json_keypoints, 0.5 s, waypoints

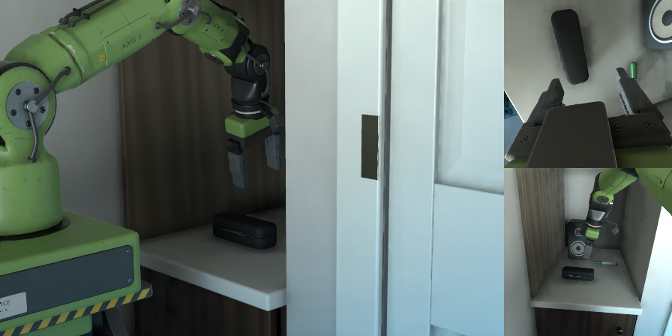R 170 -580 144, 17 -26 -95, -2 -97 26, 80. Camera -963 486 451, 72 -67 -19, -68 -73 -1
{"arm": {"points": [149.8, -549.6, 257.9, 171.2, -532.4, 130.9, 169.1, -628.6, 156.6]}}

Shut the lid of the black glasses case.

{"done": true}
